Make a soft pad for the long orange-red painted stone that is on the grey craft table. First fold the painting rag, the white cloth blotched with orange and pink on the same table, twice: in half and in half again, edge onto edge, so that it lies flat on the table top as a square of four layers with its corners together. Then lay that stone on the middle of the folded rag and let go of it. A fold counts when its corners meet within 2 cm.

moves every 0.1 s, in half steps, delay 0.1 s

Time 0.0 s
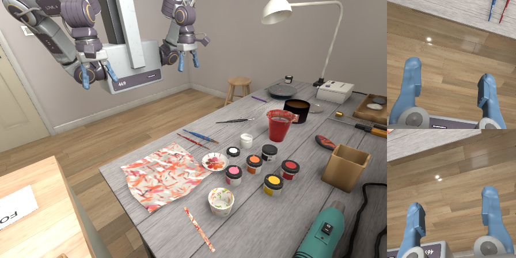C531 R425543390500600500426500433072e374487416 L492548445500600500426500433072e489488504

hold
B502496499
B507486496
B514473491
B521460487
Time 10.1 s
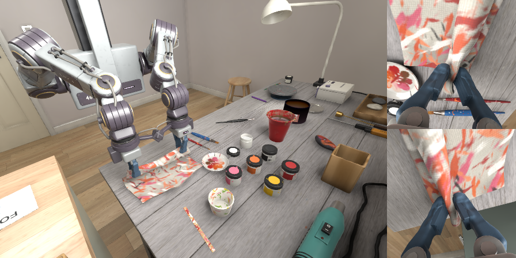C531 R453595346500600500560500420005e402514372 L485595371500600500440500580005e473514427

R535528485500488500500 L527530494
R533528486 L525530494498492499500
R521524492 L517524497
R510516493500498500507 L510516498498498499507
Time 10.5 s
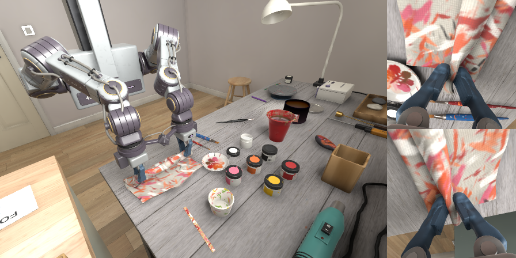C531 R457599344499600500565501424005e407520373 L488599370500600500435500576005e474518425

R505508498
R503502497500500500519 L503502499500500500519
R503498497 L501498498
R502496496498500499518 L501494498500500500523
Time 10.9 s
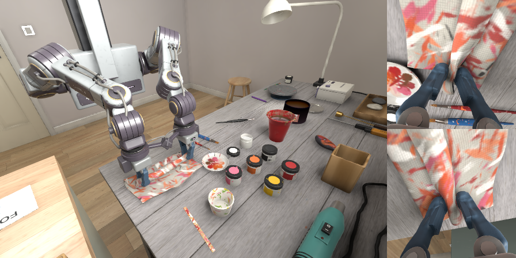C531 R459601343499600500565501424017e408523374 L489601370500600500435501576012e475519425

R501494498 L502492496
R501492498500500500511 L502492496500500500512
hold
R503494499 L503494499
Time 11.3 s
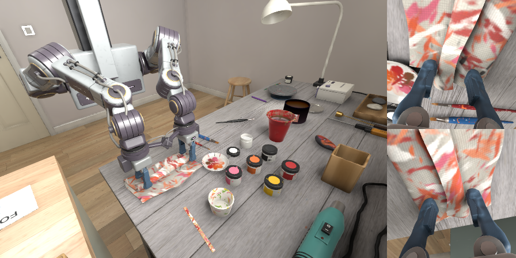C531 R459600343500600500565500424039e408522374 L490600369500600500435500576040e474519425

R503488497 L503486497
R504476495 L504476495
R500462500 L500462500
R496454505 L495454506
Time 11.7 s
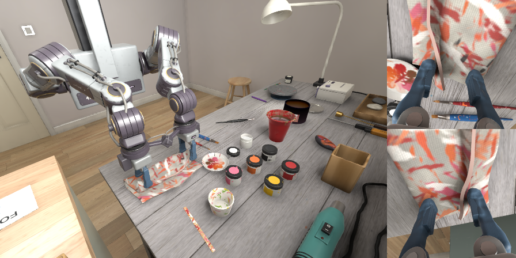C531 R459598342499600500565501424039e408522374 L490598369500600500435500576040e474518425

R491454509 L491454511
R491462509 L491462511
R495474506
hold
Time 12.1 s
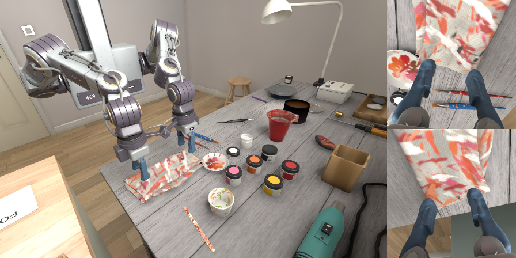C531 R458591343500600500565500424039e406517375 L489591370500600500435501576040e473513427

L499496502
R499500502
hold
hold
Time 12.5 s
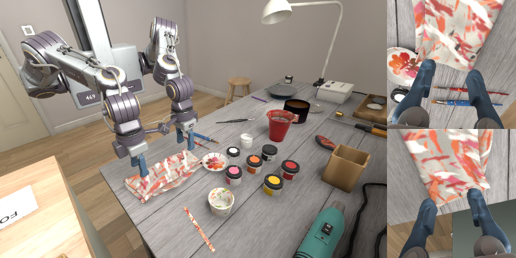C531 R458590344499600500565501424039e406516376 L489590370500600500435500576040e473512428

R496498498500518500505 L505486522500486500532
R495496498500536500500 L511472549500470500500
R493492497500560500500 L518456581500450500500e544446568
R491492496498574499500 L524446603500436500500
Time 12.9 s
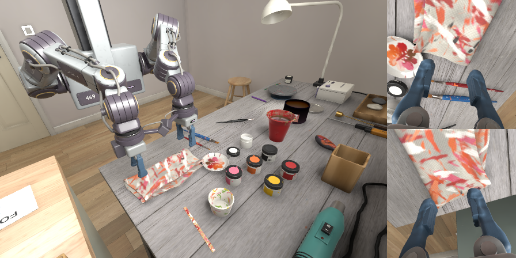C531 R458589344500600500556501417041e406516375 L490587374500600499428501569045e474510430

R489492495498586499500 L526438617502428501500
R487494494500590500500e491508485 L526436622502424501500
R486496496500592500500e494512484 L525442619502424501500
R486496496500594500500 L525448614502422501500
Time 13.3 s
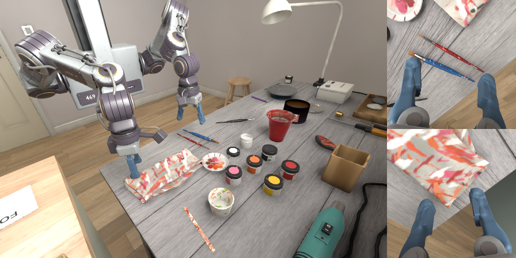C531 R456588343500600500507500400044e404516373 L494577395501600499405501532072e484498451

R488500497500594500500 L523454609502422501500
R488502497500594500500 L522458607502422501500
R489504495499592502500 L521460604502422501500
R489504495499588502500 L521464599502424501500
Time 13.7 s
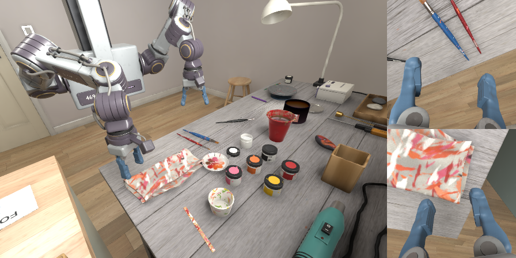C531 R454588342501600500462500407044e403517371 L498570410501600499400501495072e488495463

R491504496500576500500 L520470588502434501500
R493502497500562500500 L516476571502446501500
R495502498500540500500 L510484546502466501500
hold
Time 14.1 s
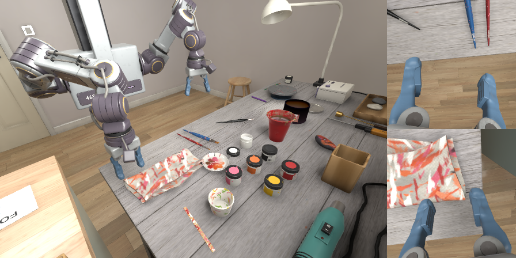C531 R452588341500600500428500430044e402519369 L500565423501600499408500461072e490494478

L501498512502492501500
hold
hold
L500500500
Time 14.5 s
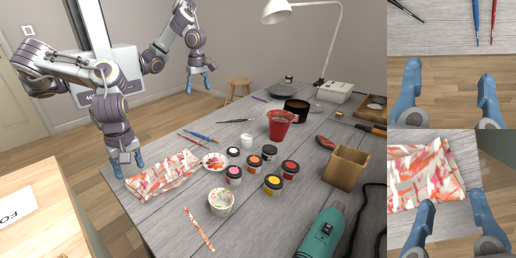C531 R452589341500600499424500435044e402520369 L501565425500600500410500456072e490494481

R500500500500500500500
B500501500
R496500498 B500502500
R495500498 B501504500
R489500495 B501505500
R485498493 B502506500
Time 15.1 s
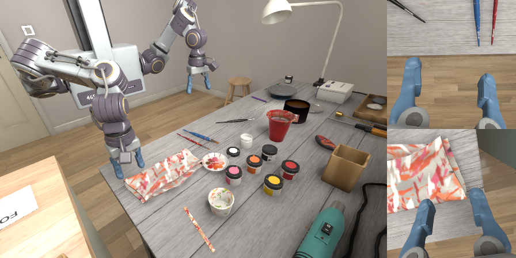C531 R453589342500600499424500435044e403519369 L501565425500600500410500456072e491494481

R481500494 B502507500
R479500493 B503509500
R477500492 B503510500
R474500490 B503511500
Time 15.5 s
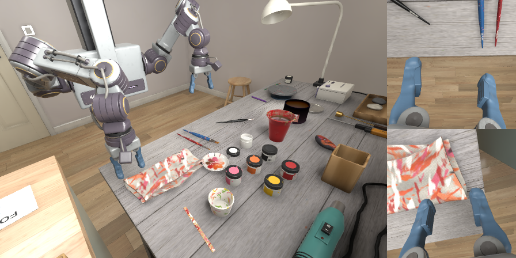C531 R453589342500600499424500435044e403518368 L504565426500600500410500456072e494494482

R471500487 B503512500
R466500487 B503513500
R467500485 B504513500
R463500485 B504514500
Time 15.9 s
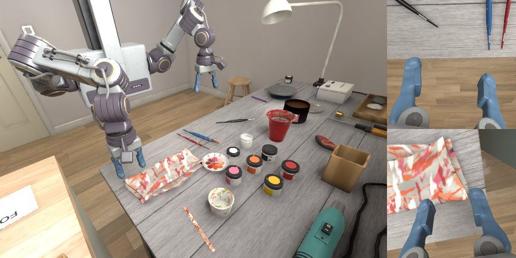C531 R453589342500600499424500435044e404517368 L509565429500600500410500456072e498494484

R461500485 B504515500
R461500485 B504516500
R459500484e465498480 B504516500
R457498483e461498480 B505516500
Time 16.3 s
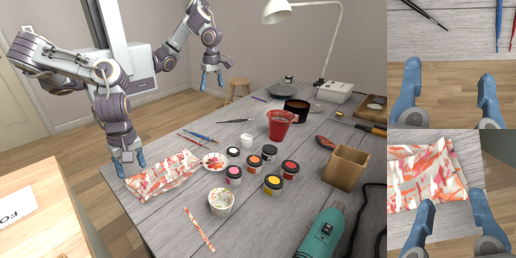C531 R454589342500600499424500435044e404515367 L516565431500600500410500456072e505494487

R457500483 B505516500
R457500483 B505516500
R459500484 B504516500
R458500486 B504516500
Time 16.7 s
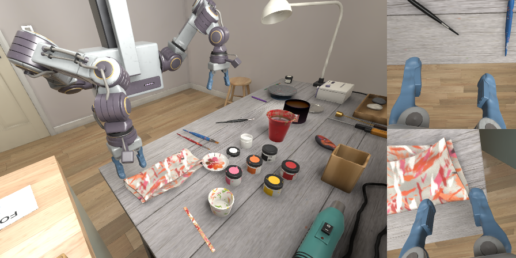C531 R454589342500600499424500435044e405515367 L523565434500600500410500456072e513494490

R459500484 B504516500
R461500485 B504515500
R461500485 B504514500
R461500485 B504514500
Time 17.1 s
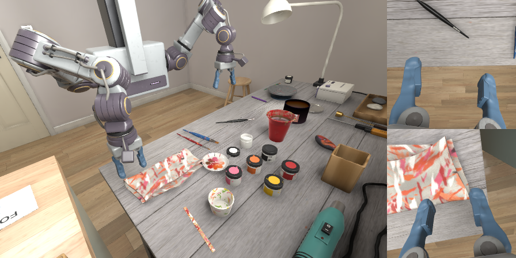C531 R454589342500600499424500435044e406514368 L529565436500600500410500456072e518494492

R465500486 B504513500
R468500488 B503512500
R471500487 B503511500
R472500490 B503510499
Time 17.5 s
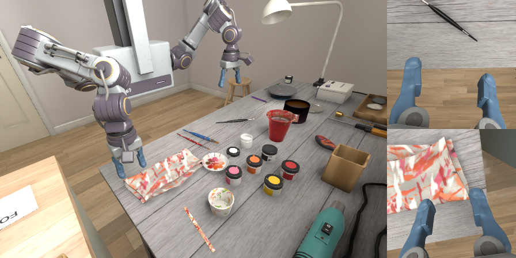C531 R453589342500600499424500435044e407514369 L535565439500600500410500456072e525494495

R476500489 B503509499
R478500490 B502508500
R482500492 B501506501
R485500495 B501505500
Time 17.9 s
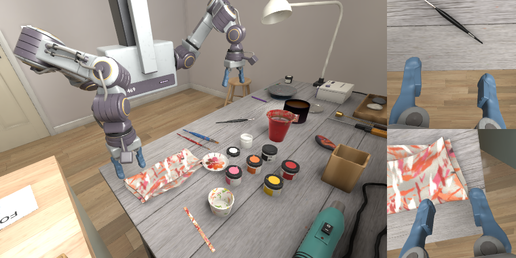C531 R453589342500600499424500435044e407513370 L539565440500600500410500457072e528494496

R487500494 B501504500
hold
R496500498
hold
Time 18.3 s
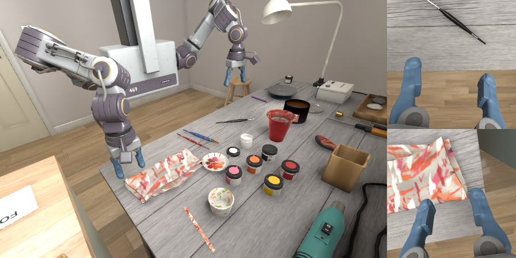C531 R453589342500600499424500435044e407513370 L540565441500600500410500456072e529494496

hold
hold
R501502498
R503516493503500497500
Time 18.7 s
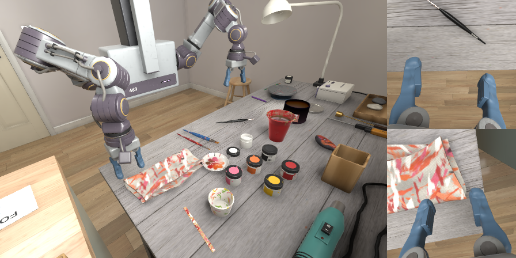C531 R452589341500600499424500435044e407513370 L540565441500600500410500456072e529494496

R506534487505500494500
R508548482509500491500
R509556480509500489500
R508556482509500491500
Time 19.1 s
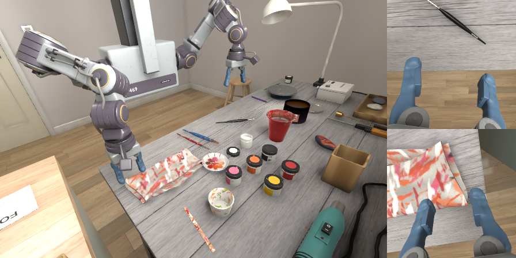C531 R453594339503600503424504435044e408518368 L540565441500600500410500456072e529494496

R507554485506500492500
R504544491
R502536496
R501524498
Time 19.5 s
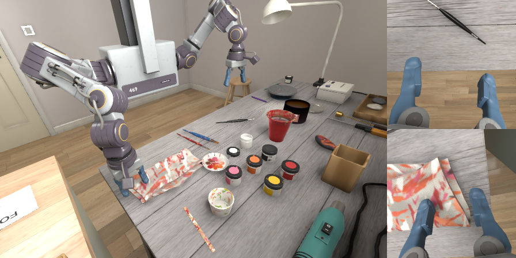C531 R454601337507600506424509435044e409522367 L540565441500600500410500456072e529494496

R502516501
hold
R502506501500500500491
R503504503503500499500
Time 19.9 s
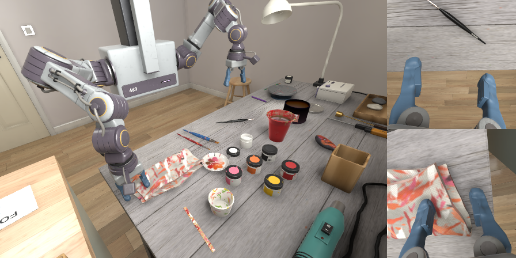C531 R454604337507600506424510435044e409524366 L540565441500600500410500456072e529494496

R506504505503500497483
R509504509504500495500
R509504509505500494490
R509504509506500492490
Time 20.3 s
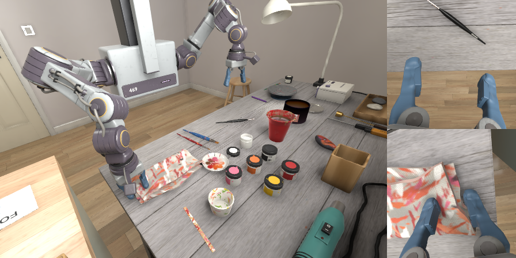C531 R455604338509599507425511435028e409524366 L540565441500600500410500456072e529494496

R509502509508500493490
R508502510505500494490
R509502509503500497492
R509502509501500498494
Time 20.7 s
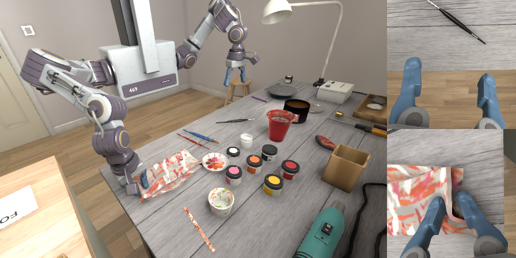C531 R457604339513599511425517436012e407525365 L540565441500600500410500456072e529494496

R509502509
hold
R504504506
hold
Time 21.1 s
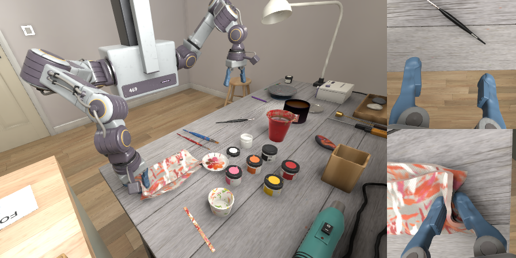C531 R458604340513598511425517436006e408525366 L540565441500600500410500456072e529494496

hold
hold
R495498496
R487492490
R478488481
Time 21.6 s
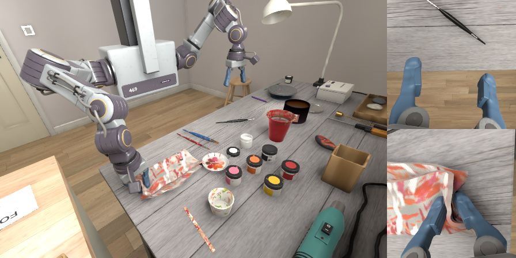C531 R458604340514598511425518436006e408525365 L540565441500600500410500456072e529494496

R473486477
R477482479
R486478487
R503468503
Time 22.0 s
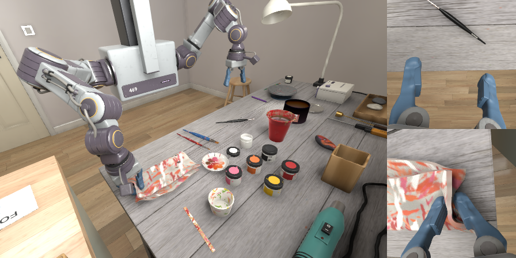C531 R455602337514598511425518436006e406524366 L540565441500600500410500456072e529494496

R522458519499502502500
R542450539495502506500
R558446550490500513500
R567450561485500519500
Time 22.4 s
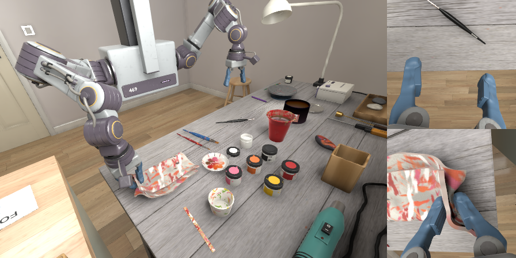C531 R458595340512599510425515436006e408518368 L540565441500600500410500456072e529494496

R573460566483500523500
R576480569480500524500
R576500569480502526500
R570518564480500524500
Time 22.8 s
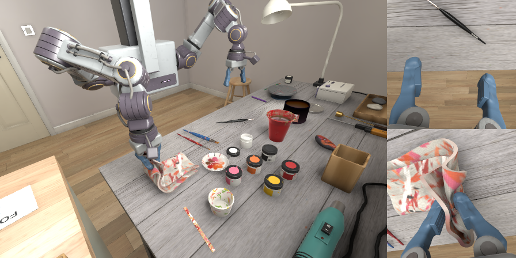C531 R468590349502600502424502435006e418514373 L540565441500600500410500456072e529494496

R560526556484500521500
R540520538487500514500
hold
hold
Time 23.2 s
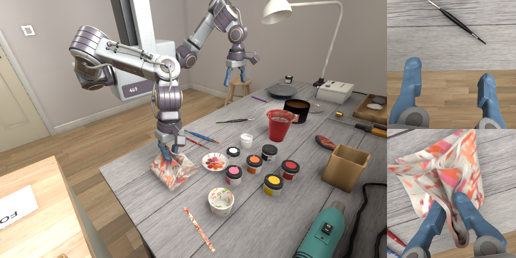C531 R478593358490599492424487436006e434515381 L540565441500600500410500456072e529494496

R502502501
hold
hold
hold
R513510506500502500500
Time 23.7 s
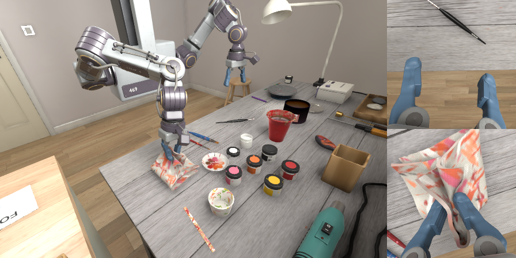C531 R479593359489599490424485436006e435516382 L540565441500600500410500456072e529494496

R526520511500504500500
R530530516
R527532514
R517526510
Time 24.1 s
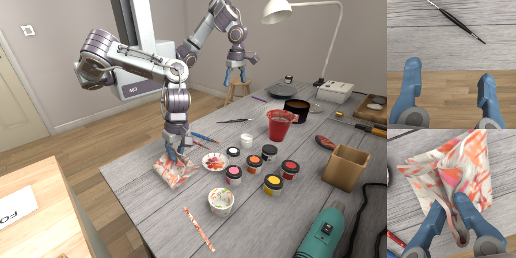C531 R482596360488599491423485437006e438518383 L540565441500600500410500456072e529494496

R509518504500500500507
R505508502
R505502504500500500517
R505496504
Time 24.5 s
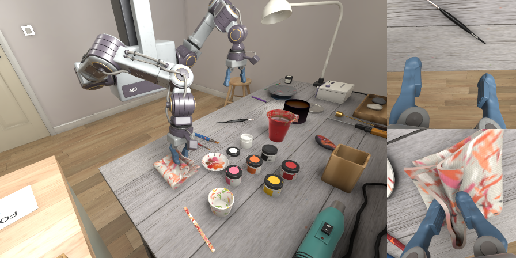C531 R484599362488599491423485438015e441521384 L540565441500600500410500456072e529494496

R506492505500500500520
R506490505
R505488504500500500509
hold
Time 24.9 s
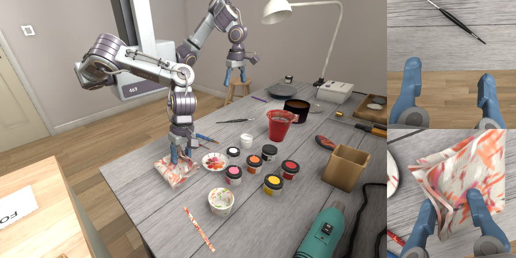C531 R485598362488599491423485438038e441520384 L540565441500600500410500456072e529494496

R504492502
R508486506
R513476510500500500529
R513462510
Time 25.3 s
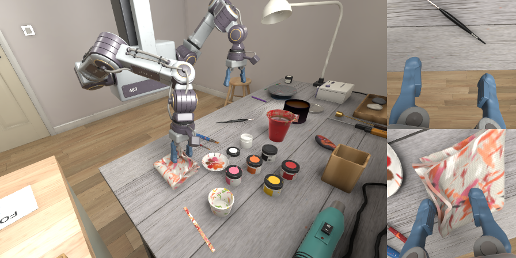C531 R485597363488599491423485438043e442520385 L540565441500600500410500456072e529494496

R509454509
R506454505
R505462504
R504476502
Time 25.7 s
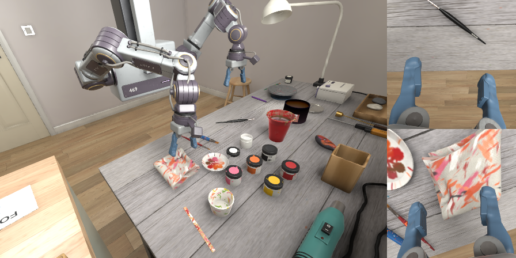C531 R487589364488599491423485438072e443516389 L540565441500600500410500456072e529494496

R502488501
hold
hold
hold
